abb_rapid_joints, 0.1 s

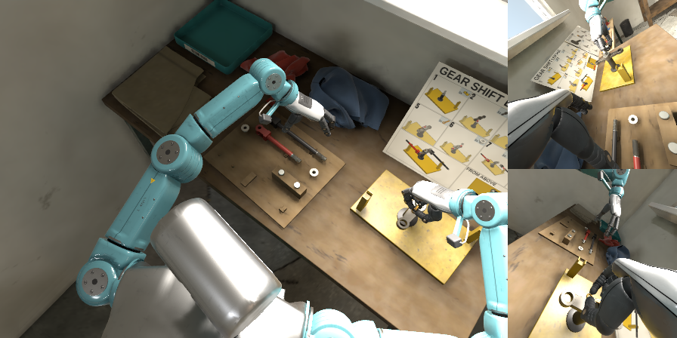R joints 134 88 -96 103 117 -79 -27, 472 -402 948, -6 6 -100, 69 72 0, 1, tips 17 34 107, 19 56 108, 6 44 67. L joints 119 -10 -78 32 110 -76 -38, 631 -104 974, 0 0 -100, -16 99 0, 96, tips 15 12 123, 21 -106 124, 4 -106 125. Torso joints 136. Base. Camera 76 -144 1830, 43 16 -89, 24 -97 -5
T_ROB_R: MoveAbsJ [134.1,88.4,-96.4,103.0,117.1,-78.9,-27.3], vmax, fine, tool0;
T_ROB_R: g_MoveTo 0.8;
T_ROB_R: Set_thumb [17.3,34.1,106.8];
T_ROB_R: Set_index [18.6,55.9,107.9];
T_ROB_R: Set_middle [6.1,44.0,67.3];
T_ROB_L: MoveAbsJ [119.3,-9.6,-77.9,32.1,110.4,-75.8,-38.0], vmax, fine, tool0;
T_ROB_L: g_MoveTo 96.0;
T_ROB_L: Set_thumb [15.2,12.0,123.1];
T_ROB_L: Set_index [21.2,-105.7,124.2];
T_ROB_L: Set_middle [4.1,-106.2,125.3];
Set_torso [136.2];
Set_base [0.0,0.0,0.0];

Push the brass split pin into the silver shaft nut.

T_ROB_R: MoveAbsJ [133.7,87.9,-96.5,101.8,117.2,-78.9,-28.2], vmax, fine, tool0;
T_ROB_R: g_MoveTo 0.0;
T_ROB_R: Set_thumb [17.4,36.9,105.7];
T_ROB_R: Set_index [19.6,53.9,107.8];
T_ROB_R: Set_middle [6.1,44.1,67.6];
Set_base [-0.1,0.0,0.0];
